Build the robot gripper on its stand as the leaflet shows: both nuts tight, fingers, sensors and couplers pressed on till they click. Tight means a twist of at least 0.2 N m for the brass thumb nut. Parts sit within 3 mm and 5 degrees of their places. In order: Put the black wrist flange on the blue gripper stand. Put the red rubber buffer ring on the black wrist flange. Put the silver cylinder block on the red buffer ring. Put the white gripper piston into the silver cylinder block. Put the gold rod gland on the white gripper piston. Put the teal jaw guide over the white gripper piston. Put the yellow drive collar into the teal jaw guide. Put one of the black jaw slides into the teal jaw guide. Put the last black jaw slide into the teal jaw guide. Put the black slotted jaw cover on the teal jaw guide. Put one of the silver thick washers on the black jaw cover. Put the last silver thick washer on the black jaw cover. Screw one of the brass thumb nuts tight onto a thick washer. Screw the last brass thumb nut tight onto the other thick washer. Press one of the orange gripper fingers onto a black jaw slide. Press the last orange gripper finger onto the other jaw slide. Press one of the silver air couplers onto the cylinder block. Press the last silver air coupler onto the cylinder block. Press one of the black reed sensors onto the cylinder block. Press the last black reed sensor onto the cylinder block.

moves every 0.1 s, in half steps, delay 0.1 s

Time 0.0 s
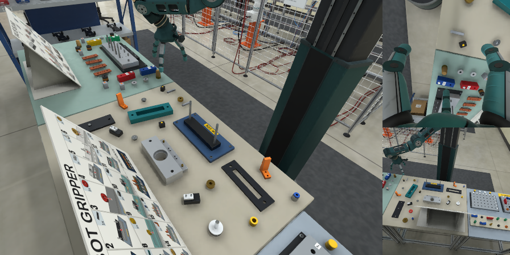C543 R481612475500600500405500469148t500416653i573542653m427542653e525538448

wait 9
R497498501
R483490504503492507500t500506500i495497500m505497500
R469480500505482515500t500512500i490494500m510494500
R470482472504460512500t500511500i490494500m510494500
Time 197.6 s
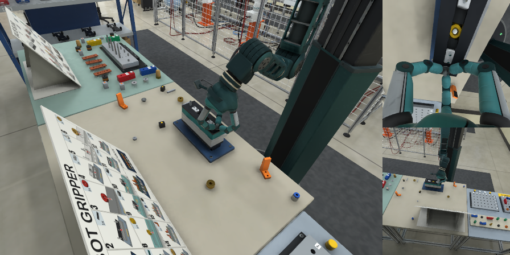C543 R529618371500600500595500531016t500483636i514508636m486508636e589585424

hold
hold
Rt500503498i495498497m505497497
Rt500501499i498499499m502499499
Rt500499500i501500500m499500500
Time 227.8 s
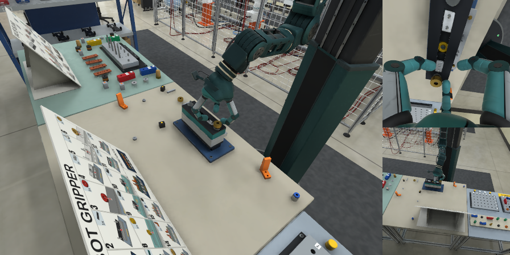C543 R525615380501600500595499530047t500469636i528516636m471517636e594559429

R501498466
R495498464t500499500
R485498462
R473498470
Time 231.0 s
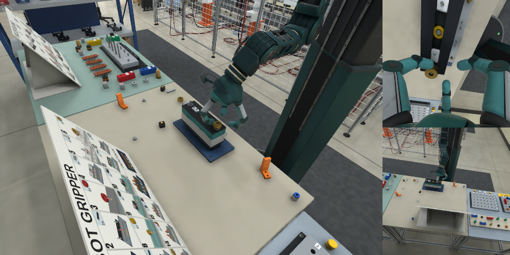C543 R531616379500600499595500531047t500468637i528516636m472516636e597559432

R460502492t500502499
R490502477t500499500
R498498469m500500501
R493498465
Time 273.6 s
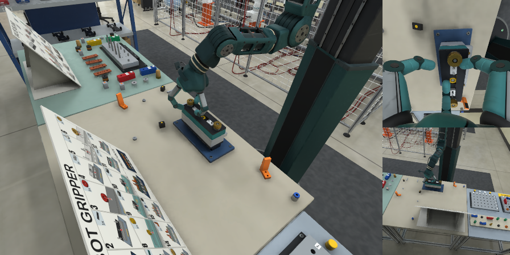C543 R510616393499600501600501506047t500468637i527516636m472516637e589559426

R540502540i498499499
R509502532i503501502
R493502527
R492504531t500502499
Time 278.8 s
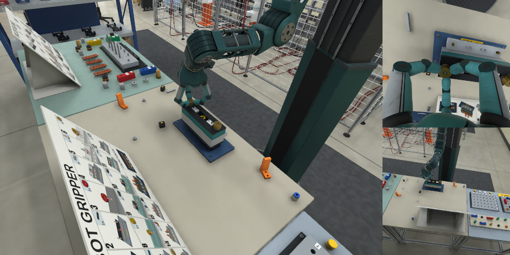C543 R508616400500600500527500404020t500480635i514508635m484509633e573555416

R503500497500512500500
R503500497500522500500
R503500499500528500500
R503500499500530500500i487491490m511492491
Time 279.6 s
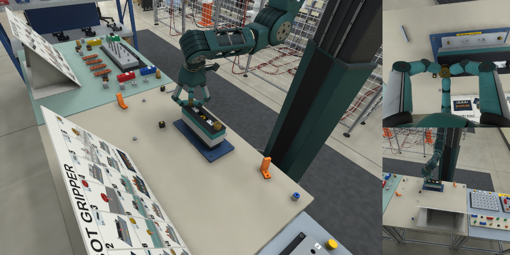C543 R508616400500600501499501400021t500480635i514508635m483510633e568554414

R504500500500504500500i488491490m511491490
Ri488491490m511491490
Ri488491490m511491490
Ri488491490m511491490
Rt500510494i490493493m509493492
Rt500504498i496497497m504497497
Rt500499500i501500500m500500501
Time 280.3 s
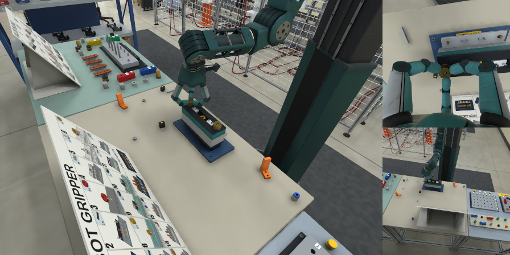C543 R508616400500600501498501400021t500479636i514508635m483510633e568554414

Rm499501500
R503502499500498500500t500498500i502501500m498501500
R504502502500472500500t500498500i502501500m497501500
R504502502500442500500t500496499i504502500m497502500
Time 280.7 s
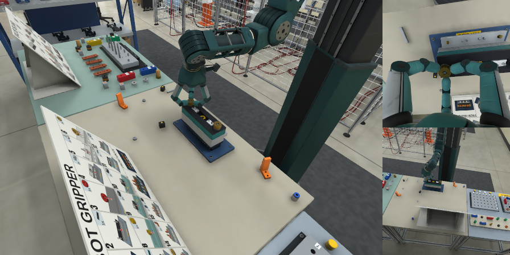C543 R508616400500600500506500400026t500477636i516509635m482511633e569554415

R504500502500426500500m499501500
R503500503500424500500t500498500i504502500m500500501
R505500504500424500500i504502501m499501502
R504500502499428502500t500500501m498501502
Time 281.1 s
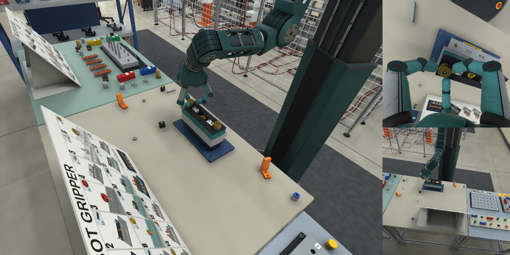C543 R508616400501600501559500419032t500473636i521512635m480512634e578557419

R504500502499454502500i502501501m498501502
Rm498501502
R501500503499498502500
hold
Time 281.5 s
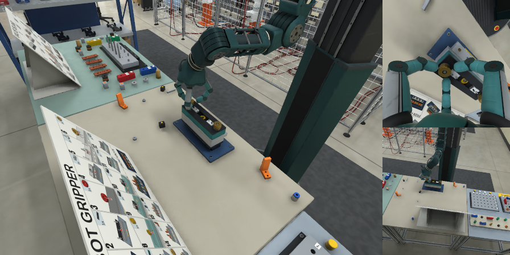C543 R508616400500600500575500433035t500473636i522513636m478513636e581558422

R504502502500500500500
R504502502t500503500i499499500m502499500
R501500503t500506500i496498500m504498500
R500500504m504498500
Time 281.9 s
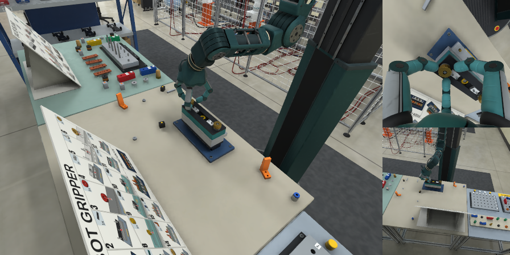C543 R508616400500600500575500433031t500476636i521512636m479512636e581558422

R500502504t500504500i496498500m504498500
Rt500503500i496498500m504498500
Rt500503500i496498500m504498500
R504500502500498500500t500499500i500500501m501500500
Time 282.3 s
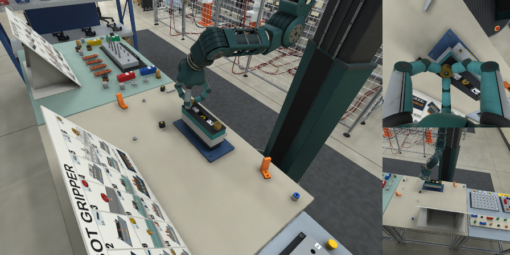C543 R507616400500600500574500433023t500480637i517510636m483510637e581558422

Rt500504497i493496496m508496495
R504500502500502500500t500510492i485492488m515491487
R502500501500518500500t500515489i480488482m521488482
R502500501500534500500i481489484
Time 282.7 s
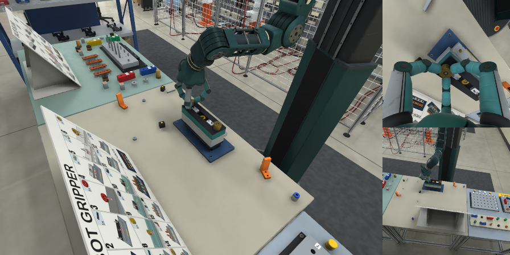C543 R508616400500600501571500430020t500481635i516509635m484509636e580557421

R502498501500540500500t500514491
R502498501500542500500
R501498503500542500500
R501498503500542500500
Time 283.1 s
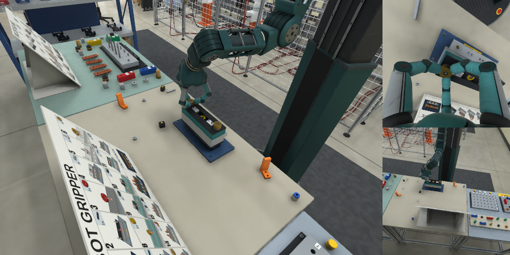C543 R508616400500600500548500412020t500481635i515509635m484509636e576556418

R501498503502542501500
R501500503502540501500
R501500503500538500500
R501500503500536500500
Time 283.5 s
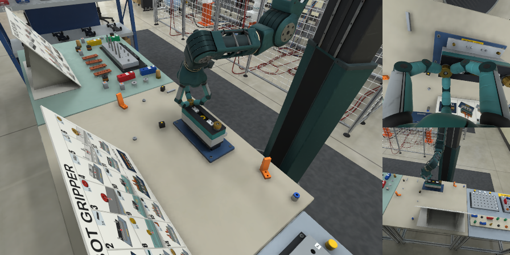C543 R508616400500600501521501402020t500481636i515509636m484509636e571555416

R501500503500532500500
R501500503500526500500
R503500503500516500500
R503500503500508500500
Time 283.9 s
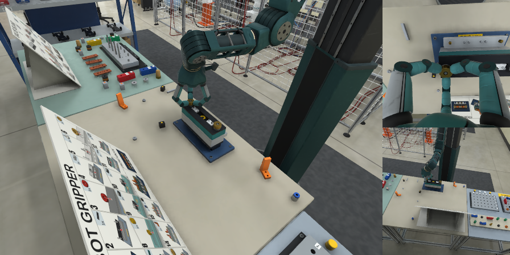C543 R508616400500600501503501400020t500481636i515509635m484509636e569554415

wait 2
Rt500508495i489493492m512493492
R501500503500500500500t500501500i499499500m502499500
R501500503500502500500t500499500i501500500m499500500
Rt500498500i501501500m499501500
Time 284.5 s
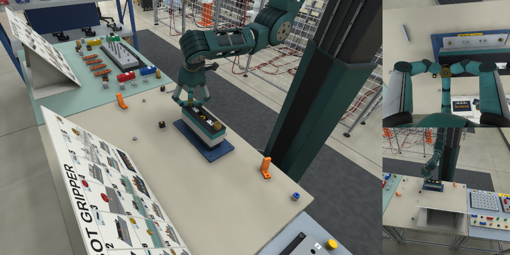C543 R507616400500600501503501400022t500480636i516510636m484510637e568554415

Rt500498499i501501499m498501499
R504500502t500497499i502501499m498501499
R504494502t500493500i507504500m493504500
R504486502i508504501
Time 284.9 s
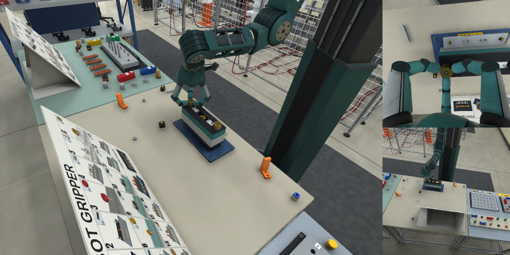C543 R507615400500600501502501400029t500476635i519511636m480511636e568554415

R504480502i505503501
R504474500500496500500
R509470495500476500500
R516470483500454500500
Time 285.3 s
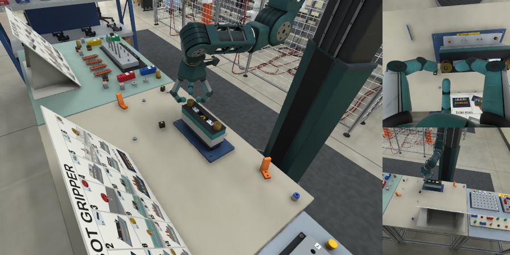C543 R508610400500600501509501400039t500472636i524514636m476514636e570554415

R530480463500438500500
R544490445498428499500
R550498436498426499500
R550500436500426500500
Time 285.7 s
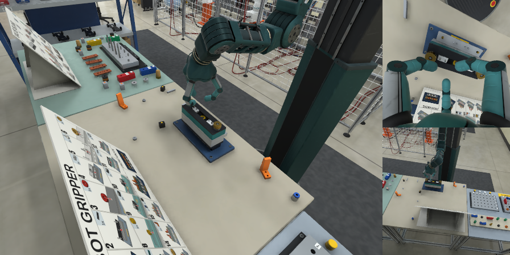C543 R516607389501600501557500418039t500472636i524514636m476514636e579557416

R548500435498424499500
R546500439498428499500
R540506449497438501500
R531512461497450501500
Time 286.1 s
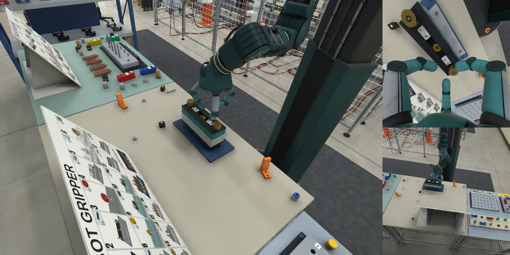C543 R525607375500600501591500459039t500472636i524514636m476514636e586558419

R521524476498460499500
R513536488498470499500
R507536499498480499500
R501526503498490499500
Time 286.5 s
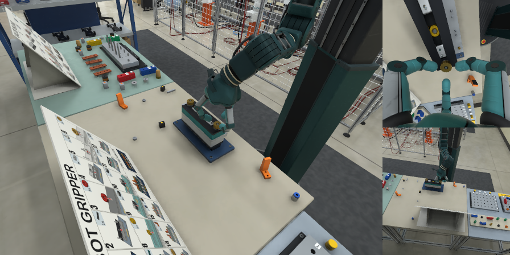C543 R529613371500600501598500482039t500472636i524514636m476514636e588558421

R500516506498496499500
R500508506
R500504506
hold
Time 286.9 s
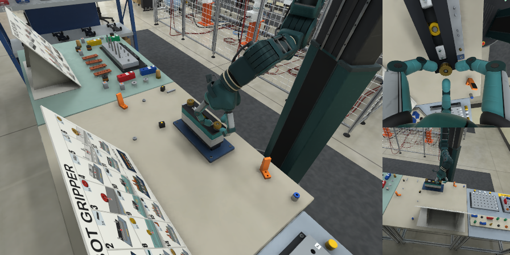C543 R529615370500600501599500484039t500472636i524514636m476514636e588558422

hold
hold
hold
hold
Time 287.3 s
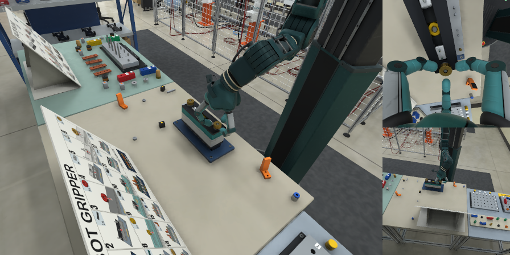C543 R529615370500600501599500484039t500472636i524514636m476514636e588558422

R497502507
R496502509
R495500511
R495500513
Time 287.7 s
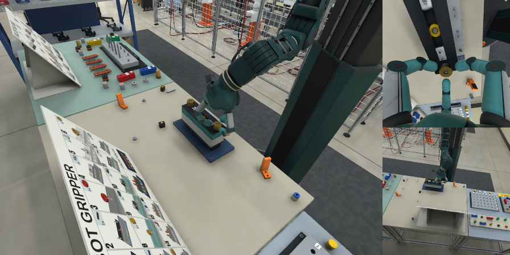C543 R528615371500600500599500484039t500472636i524514636m476514636e588558423

hold
hold
hold
Rt500501500
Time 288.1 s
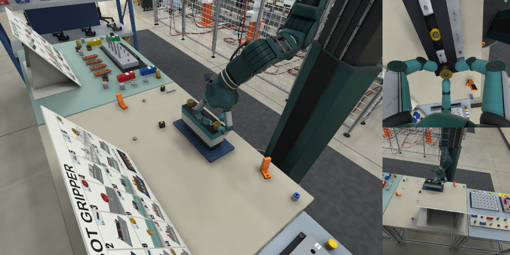C543 R528615372500600500599500484039t500472636i524514636m476514636e589558423

R503502499500498500500t500506500i496498500m504498500
R503502497
Ri496497500m504498500
Rt500502501i496497500m504498500
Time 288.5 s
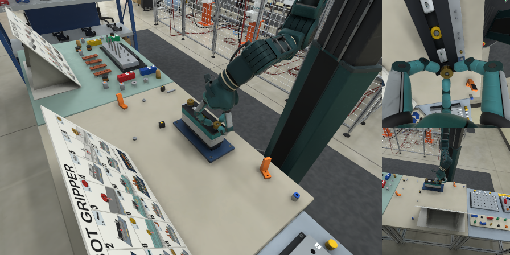C543 R528616371500600500599500485030t500478636i521512636m479512636e588558422

Rt500502501i496498500m504498500
Rt500502500i496497500m504498500
Rt500504500i496497500m499500500
Rt500504500i499500500
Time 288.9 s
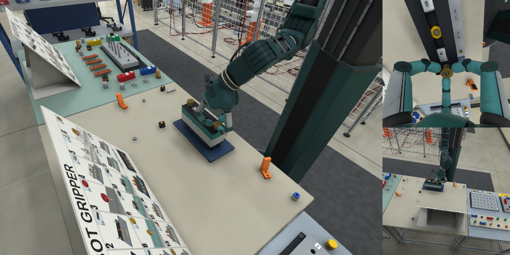C543 R528616371500600500599500485024t500480637i517510637m481511637e588558422

Rt500504500m499500500
R501502503500502500500t500502498i495497497m505497498
R501502503500516500500t500507493i486492490m514492491
R501500503500530500500t500510492i483490487m517490488
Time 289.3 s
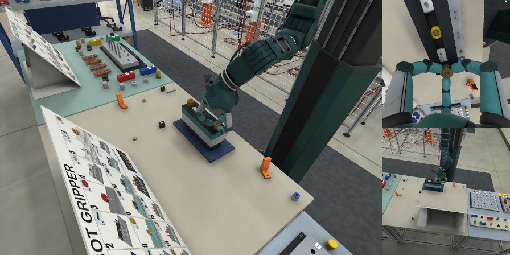C543 R528616371501600501598500480021t500483636i516509636m482510636e588558422

R501500503499536502500i484491488m515491489
R499498502499538502500i484491488m516491489
R499498502500538500500t500511493i482490486m518490487
R499498502500536500500t500512491i481489484m520489484
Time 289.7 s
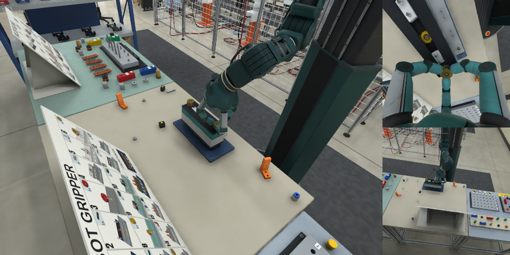C543 R528616372500600500589500454020t500483635i515509636m482510636e585558418

R499500502500536500500t500513491i480488483m521488484
R499500502500536500500m521488483
R497500501498534499500
R497500501498530499500
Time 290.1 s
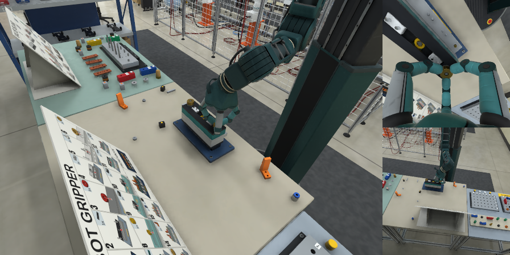C543 R528616372501600500576500434020t500483635i515509636m482510636e583557415

R497500501500526500500
R497500501499524502500
R497500501499516502500
hold
